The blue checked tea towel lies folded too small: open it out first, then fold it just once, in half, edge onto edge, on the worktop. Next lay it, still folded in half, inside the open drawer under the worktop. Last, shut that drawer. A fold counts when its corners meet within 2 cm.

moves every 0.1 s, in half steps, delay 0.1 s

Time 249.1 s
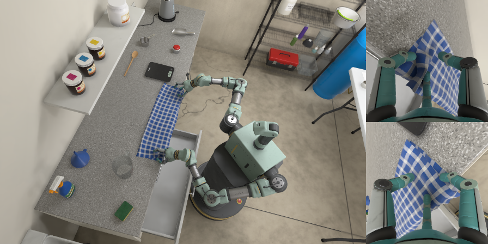C559 R527852530434574514572567482060t500462646i533519646m467519647e635806511 L493852394423559526444419517052t500535647i529483646m471483647e574826319

hold
Li503493502
Ri501503501
Rm500501501
hold
R504498499500502500500m500500501e495478503 Lm499498500
R512498497500506500500e497416505 Le499502504
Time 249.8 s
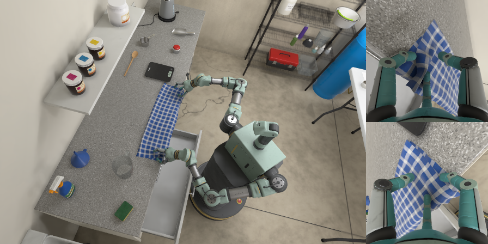C559 R527852530435574514572567482060t500462646i532519647m467519647e635806511 L494852394423559526444419517052t500535647i529483647m471483647e574826319

R519500495500508500500e497378503
Ri502503500e496398501 L502502500
R511500495
Lm499499501
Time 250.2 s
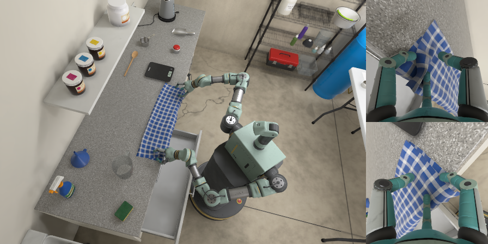C559 R529852530435574517571567480059t500462646i533519647m467518647e635791512 L494852394423559526444419517053t500535647i529483647m470482646e574826319

Rm500501500
hold
Li503493501m499499500
hold
Ri501504501
hold
Rm500502500 Lm500499500
R500498500 L500502500
R492498502 L492502502
R482498504m499502500 L484502504502502501500
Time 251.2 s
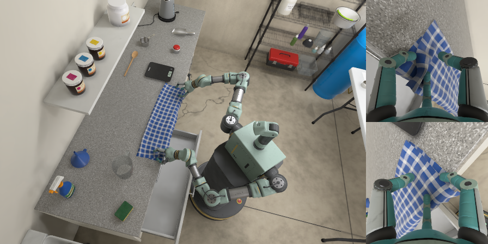C559 R529852530435574517571567479059t500462646i533519647m467519647e635789511 L494852395423559526444419517053t500535647i529483647m470483647e574826319

R475500506 L479502505503502503500
R468500505 L477502506
R468500505 L477502506501502504500
R468500505 L475502506
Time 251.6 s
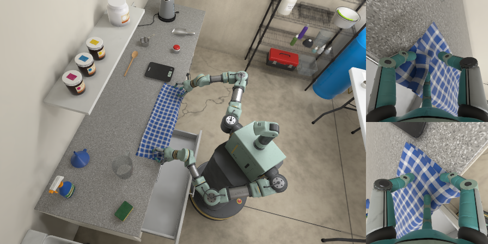C559 R526852531435574517572567479060t500462646i533520647m467520647e631789513 L491852395423558527445418517053t500535647i530483647m470482647e574825320

R469500507i501502501 L475502506503502503500
R467500508m500500499 L475502506503502503500m500500501
R461500509m500499500 L469502507503504505500i502494502
R453500511 L463502509503504505500
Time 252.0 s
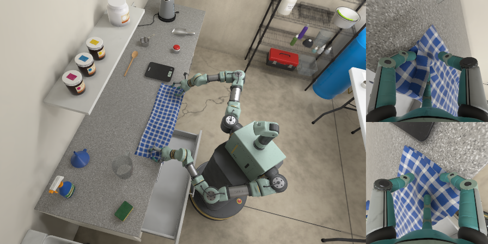C559 R521852532435575517572567479060t500462646i533519647m467520646e626789514 L486852396422556528447417517053t500535647i530483647m470483647e573824323

R449500510e451514511 L459502508503504505500i502494501
R449500510i502502500 L459502510503504505500
R455500509 L463502509503502505500m500500499
R461500509 L471502507503502505500
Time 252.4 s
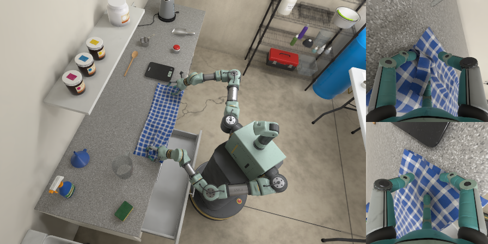C559 R513852534435575517572567479060t500462646i532519647m467519646e619789516 L480852398421554530449416518053t500535647i529483647m470483647e572823326

L482502504
R488496503 L492498500
R498488499i502503501 L500490498
R503476497 L506480499e496498501
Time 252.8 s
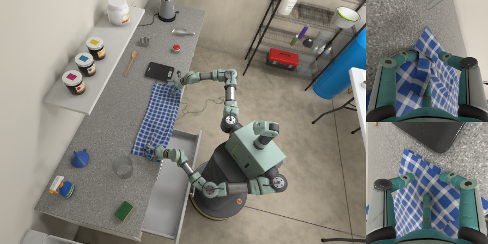C559 R508852535435575517572567479059t500462646i533519646m467519646e614790517 L476852399420552532451414517052t500535647i529483647m470483646e572822329

R513464493 L514466499e496494493
R522452491i500499500 L524454498i502497500e498492484
R532446486i499498499 L534446498i499503499
R532450486 L534450498i498505499
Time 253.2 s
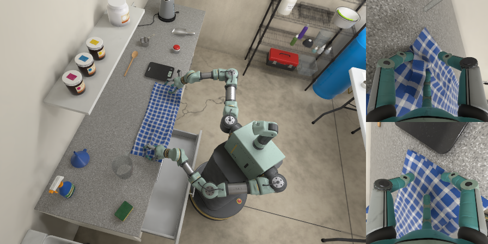C559 R509848535435574517572567479061t500462646i534521647m467519646e616787516 L477848399420552532451414517056t500535647i531477648m470483646e572821328

R522466491 L524466498i498505499
L512482499i499503500
hold
hold
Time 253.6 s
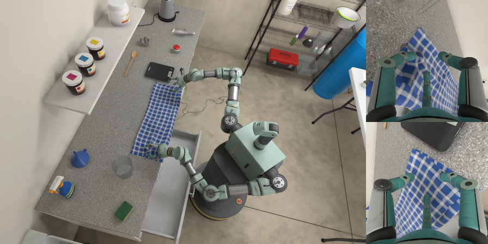C559 R513842533435574517571567479060t500462646i533519646m467519646e620783515 L481842398420551532451414517053t500535647i530483647m470483646e571819324

hold
R516508488490500502500
R526518479483500506500
R533530476477500507500
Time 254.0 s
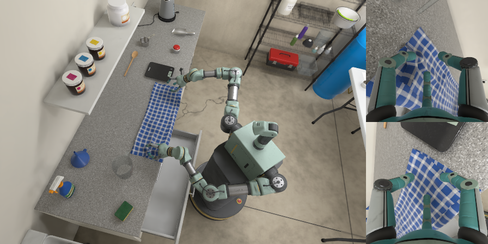C559 R513842533435574516571567479060t500462646i533519646m467519646e620784515 L481842399420551532451414517053t500535647i530483647m470483646e571819324

R532532478479500507500
R523528484484500504500
R514520489490500502500
R507516494
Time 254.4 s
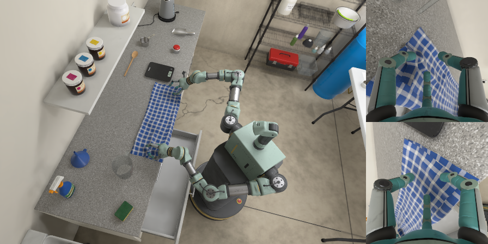C559 R518848529432573507569566471060t500462646i533519646m467519646e626788514 L481842399420551532451414517053t500535647i530483647m470483646e571819324

R505514497
R504510499
R504502501
R507498504
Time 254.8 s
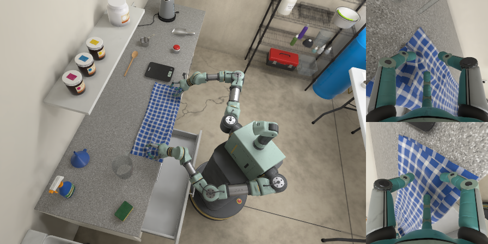C559 R518851528432573506569566469060t500462646i533519646m467519646e627790514 L481842399420551532451414517053t500535647i530483647m470483646e571819324

R514496509e506512499
R519498512i500500501
R521498511
R521496511
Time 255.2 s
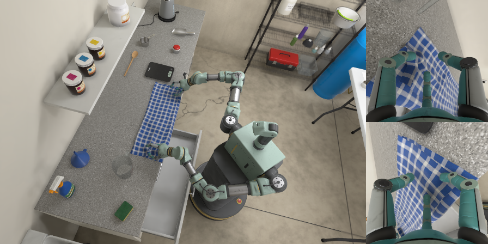C559 R520851530432573506569566469060t500462646i533519646m467519646e628792514 L481843399420551532451414517053t500535647i530483647m470483646e571820324

R519496512
R516496508
R509498504
hold
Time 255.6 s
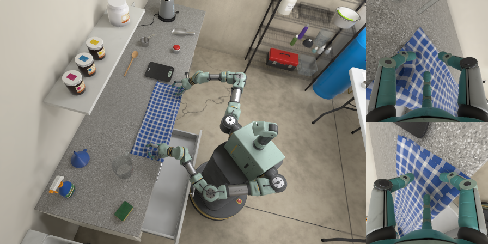C559 R523851532432573506569566469059t500462646i532519647m467519646e630792513 L481842399420551532451414517053t500535647i530483647m470483646e571820324

Ri501501500
hold
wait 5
R501500498508500498500i502502500 L515514501497500495500
R501504494518500496500 L525532502496500491500
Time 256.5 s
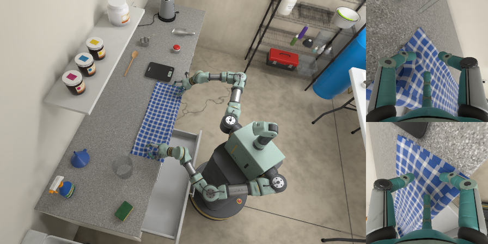C559 R523851532432573506569566469059t500462646i532519647m467519646e631792513 L481842399420551532451414517053t500535647i530483647m470483646e571820324

R500506492523498494500 L531544503495500489500
R501504494521500495500i502502500 L527544502498500490500
R501504496518500496500 L517536502
R501502498514500497500 L511528502
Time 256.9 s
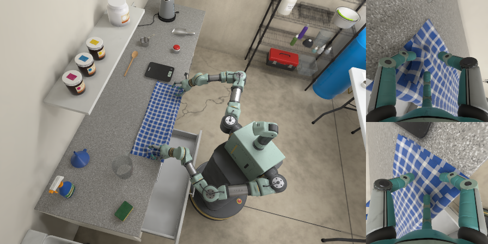C559 R523852531434574514571567477059t500462646i533518646m467519646e629790513 L485850399423557531447418519053t500535647i530483647m470483646e572822324

L504516501
R500498498
R490498500 L492500500500502502500
R480498501i502502501 L482500500501502504500i500498500
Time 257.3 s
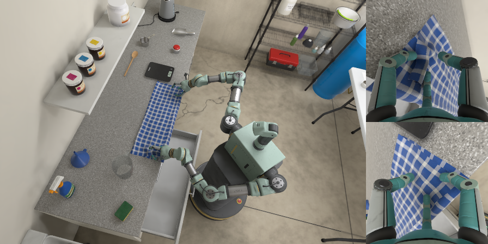C559 R522852531435574518572567481059t500462646i533519646m467518646e629789513 L486853399424557531446418519052t500535647i529485647m470484646e572824324

R470500503i502502501 L471500501501502506500
R466500502m500501500 L469500501504502507500i500497500
R466500502 L467500500504504507500m501499501
R466498502 L469500499504504509500m501498501
